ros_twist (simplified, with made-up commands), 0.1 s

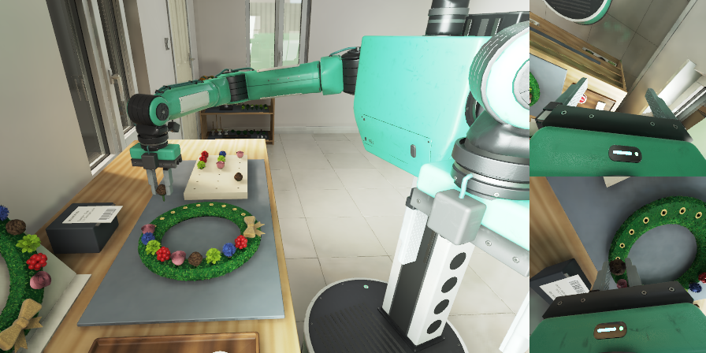R 682 -198 116, -1 -1 -100, -90 45 1, 28. L 417 402 253, 0 0 -100, 0 100 0, 110. Base. Camera 677 544 485, -32 -84 -43, -94 35 1

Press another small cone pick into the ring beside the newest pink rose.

right_twist: {linear: {x: 0.072, y: 0.107, z: -0.024}, angular: {x: 0.00, y: 0.00, z: 0.00}}
right_gripper: {position: 0.000}
left_twist: {linear: {x: 0.000, y: 0.000, z: 0.000}, angular: {x: 0.00, y: 0.00, z: 0.00}}
left_gripper: {position: 0.110}
cmd_vel: {linear: {x: 0.000, y: 0.000}, angular: {z: 0.00}}
